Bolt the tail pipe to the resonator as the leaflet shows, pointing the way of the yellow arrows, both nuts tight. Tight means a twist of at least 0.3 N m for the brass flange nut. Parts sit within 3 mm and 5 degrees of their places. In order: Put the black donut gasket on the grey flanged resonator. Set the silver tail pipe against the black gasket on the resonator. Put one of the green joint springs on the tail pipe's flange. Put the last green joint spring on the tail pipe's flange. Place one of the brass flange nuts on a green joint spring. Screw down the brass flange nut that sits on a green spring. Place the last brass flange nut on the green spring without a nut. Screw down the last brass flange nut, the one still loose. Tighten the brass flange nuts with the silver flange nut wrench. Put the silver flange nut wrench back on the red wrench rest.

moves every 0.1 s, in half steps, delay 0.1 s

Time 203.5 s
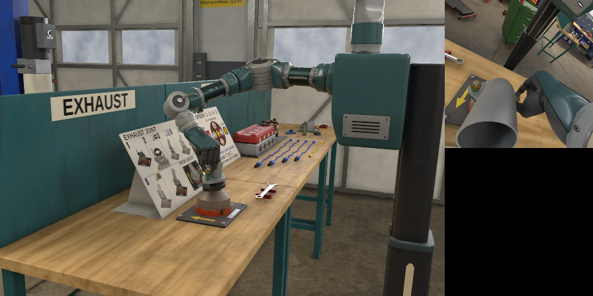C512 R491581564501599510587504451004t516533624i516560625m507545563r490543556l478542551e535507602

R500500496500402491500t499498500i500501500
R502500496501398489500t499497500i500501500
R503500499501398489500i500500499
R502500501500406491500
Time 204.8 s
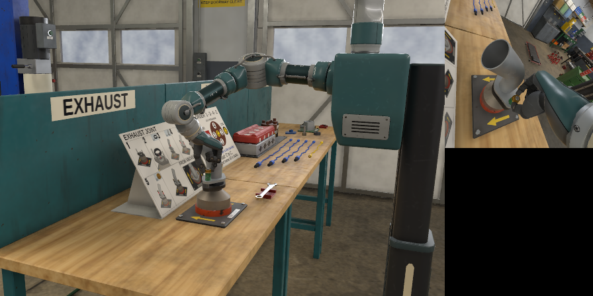C512 R491581564501600510586494551007t515531624i516564625m506543572r490540564l479539558e528504590

Rt501513496i502486495m500500498r500500498l500501498
Rt503523491i504477490m500500497r500500497l501500497
R502500496501522503500t503524490i505476489m500500497l501500497
R501500498501560507500t503525490i505475489m500500497r500500497l501500497e503510508
R501500498502588510500t503526489i505473488m500500497r500500497
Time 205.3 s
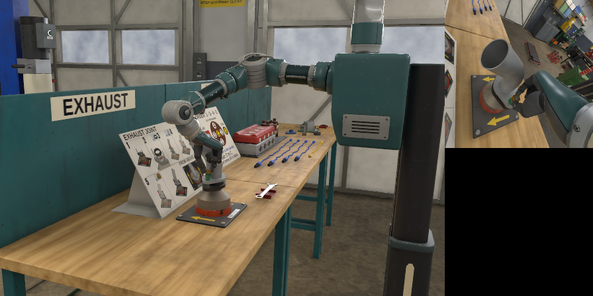C512 R491581564501599510588494547003t515535623i516561624m506544571r490540563l479539557e528505590

R502498496502600510500m500500497l500500498
R500498496499602511500t504525489i505475489m500500497r500500497l500500498
R500498496499602511500t503523491i504478491m500500497l500500498
R500498496500580509500t503520492i503480492m500500497r500501497l500501498
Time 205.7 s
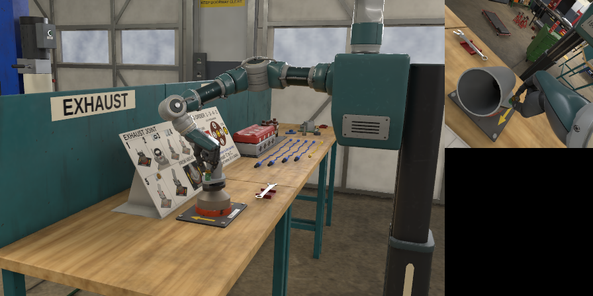C512 R491581564501599510598501483003t515535624i516560625m506544568r490540560l479539555e531507596

R499498497500542504500t503519493i501482493m500500497l500501498
R501498498501512503500t505516494i497485494m500500497
Rt506515495i500486495m500501498r500501499l500501499
Rt504514495i502488496m500501498l500501499
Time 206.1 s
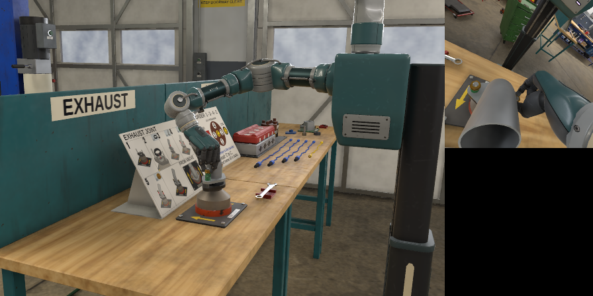C512 R491581564501600510585504448003t514534624i516560625m506544564r490541557l479540552e536508603

Rt503514495i502489496r499501499
Rt501510497i501492497
R501500498500498500500t500503499i500497499m500500501r499500500
R502500496500490500500t500499500i499500500r501499501l500499501
